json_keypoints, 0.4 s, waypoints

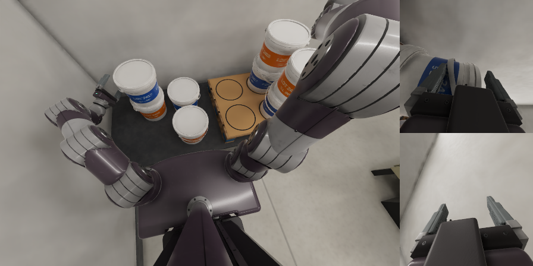R 426 -500 851, 61 -51 61, 42 -45 -79, 94. L 642 354 322, 88 -47 8, 1 19 98, 94. Base. Camera 0 -11 899, 39 -8 -92, -19 -98 0
{"right": {"points": [353.1, -438.4, 778.1, 402.2, -474.7, 896.1, 449.5, -525.6, 805.7]}, "left": {"points": [536.6, 411.0, 312.2, 642.7, 365.3, 377.9, 641.4, 343.6, 266.0]}, "base": [0.0, 0.0, 0.000]}

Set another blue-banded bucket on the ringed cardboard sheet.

{"right": {"points": [353.3, -438.4, 778.1, 402.4, -474.6, 896.1, 449.7, -525.5, 805.7]}, "left": {"points": [592.8, 396.5, 402.2, 688.5, 321.6, 455.8, 699.5, 342.5, 344.3]}, "base": [0.1, 0.0, 0.000]}
